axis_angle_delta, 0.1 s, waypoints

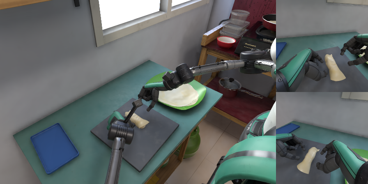R 502 -20 62, -1 53 -85, 100 0 -1, 18, tips 15 23 124, 16 70 125, 6 43 74, -10 40 66, -22 39 59. L 503 81 40, 0 -62 -79, -100 -1 1, 17, tips 15 -24 125, 15 -69 126, 6 -43 74, -10 -40 66, -21 -39 59. Base. Camera 150 411 611, 51 -57 -65, -74 -67 0

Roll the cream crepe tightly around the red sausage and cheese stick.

right position: -0.2 -2.2 1.6; rotation: 0.85 -0.08 0.52 1.2; gripper: 2.2; thumb: 0.0 -0.3 0.0; index: 0.0 0.2 0.0; middle: 0.0 0.0 0.0; ring: 0.0 0.0 -0.2; little: 0.0 0.0 0.0
left position: -0.1 1.4 0.6; rotation: 0.04 0.97 -0.25 0.3; gripper: 1.9; thumb: 0.0 0.2 0.0; index: 0.0 -0.1 0.0; middle: 0.0 0.0 0.0; ring: 0.0 0.0 -0.1; little: 0.0 0.0 0.0
base: 0.1 0.0 0.0
